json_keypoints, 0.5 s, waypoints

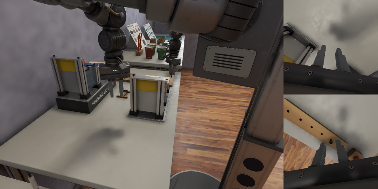R 442 -473 853, 0 0 -100, 92 -38 0, 26. L 410 215 990, 0 0 -100, 69 72 0, 26. Base. Camera 14 666 1301, 46 -75 -47, -85 -53 1
{"right": {"points": [442.6, -472.7, 972.6, 421.0, -463.7, 852.6, 463.8, -481.4, 852.5]}, "left": {"points": [409.8, 215.4, 1109.6, 425.5, 232.0, 989.5, 393.7, 198.6, 989.6]}, "base": [0.0, 0.0, 0.000]}

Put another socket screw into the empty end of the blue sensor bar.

{"right": {"points": [442.4, -472.7, 955.3, 421.8, -464.2, 835.1, 464.6, -481.9, 835.4]}, "left": {"points": [410.2, 215.4, 1109.2, 425.9, 231.9, 989.1, 394.1, 198.5, 989.2]}}
